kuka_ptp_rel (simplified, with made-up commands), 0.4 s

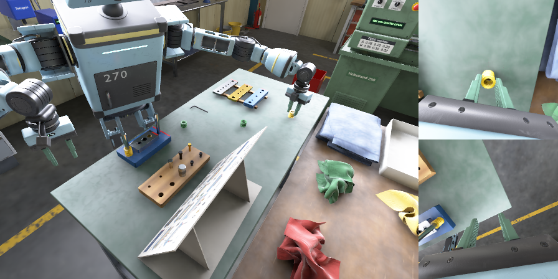R joints 129 68 -107 124 -84 86 50, 395 -318 151, 1 0 -100, 8 -100 0, 43. L joints 94 58 -76 37 85 -83 -108, 512 662 34, 0 0 -100, 100 8 0, 28. Torso joints 456. Base. Camera 1017 -244 660, -59 45 -67, 57 82 4

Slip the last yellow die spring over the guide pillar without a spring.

R: PTP_REL {A1 0.02, A2 0.08, A3 0.00, A4 0.07, A5 -0.01, A6 0.01, A7 0.00}
L: PTP_REL {A1 1.30, A2 3.34, A3 0.49, A4 7.66, A5 -0.74, A6 -2.54, A7 4.40}
L: GRIP(0.0)
